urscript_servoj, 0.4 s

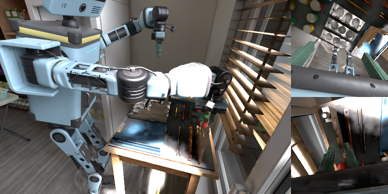R joints 96 17 -78 36 78 -92 124, 645 -255 173, 0 1 -100, -96 27 0, 24. L joints 124 31 -88 90 110 -102 62, 462 146 389, 0 -1 -100, 0 -100 1, 110. Torso joints 502. Base. Camera 381 -741 551, 1 89 -46, 100 0 2
servoj([1.6689, 0.2987, -1.3564, 0.6244, 1.3695, -1.5974, 2.1593]) # right
rq_move(200) # right
servoj([2.1571, 0.5352, -1.5414, 1.5705, 1.9135, -1.7861, 1.0792]) # left
rq_move(0) # left
set_torso([0.502])
set_base([0.000, 0.000, 0.0000])

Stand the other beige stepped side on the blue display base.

servoj([1.6149, 0.2833, -1.3525, 0.5952, 1.3470, -1.5422, 2.1437]) # right
set_base([0.000, 0.000, -0.0001])
